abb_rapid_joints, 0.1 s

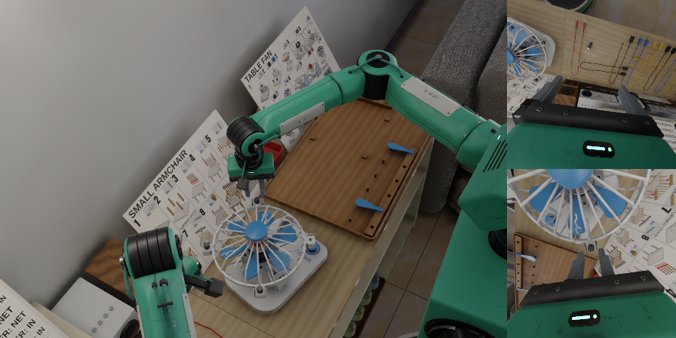R joints 93 26 -90 88 -88 91 -58, 637 -92 227, 0 0 -100, 87 50 0, 27. L joints 106 56 -76 101 105 -115 49, 537 335 428, 0 0 -100, 0 100 0, 110. Torso joints 608. Base. Camera 140 598 1322, 37 -53 -76, -87 -47 -10
T_ROB_R: MoveAbsJ [93.2,26.1,-90.1,87.6,-87.6,91.2,-58.5], vmax, fine, tool0;
T_ROB_R: g_MoveTo 27.2;
T_ROB_L: MoveAbsJ [105.9,56.3,-75.7,100.6,104.9,-114.9,48.8], vmax, fine, tool0;
T_ROB_L: g_MoveTo 110.0;
Set_torso [607.7];
Set_base [0.0,0.0,0.0];

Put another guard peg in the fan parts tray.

T_ROB_R: MoveAbsJ [92.8,26.2,-90.2,87.6,-87.9,90.9,-58.6], vmax, fine, tool0;
Set_base [0.0,0.1,0.0];
